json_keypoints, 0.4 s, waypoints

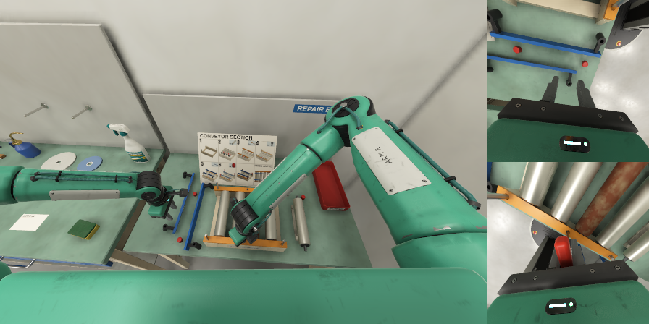R 318 -9 1014, 0 0 -100, 61 -80 0, 15. L 413 294 1032, 0 -1 -100, -100 7 -1, 37. Base. Camera 133 1 1675, 65 -1 -76, -1 -100 0
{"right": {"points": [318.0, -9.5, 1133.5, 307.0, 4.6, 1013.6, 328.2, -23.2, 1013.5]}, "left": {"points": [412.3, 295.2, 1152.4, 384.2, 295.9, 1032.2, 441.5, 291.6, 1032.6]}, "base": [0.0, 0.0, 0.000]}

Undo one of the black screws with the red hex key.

{"right": {"points": [319.3, -9.6, 1134.9, 309.4, -7.7, 1014.9, 329.2, -11.0, 1014.9]}, "left": {"points": [412.6, 295.5, 1151.9, 384.5, 296.2, 1031.8, 441.8, 291.9, 1032.1]}, "base": [0.0, 0.1, 0.000]}
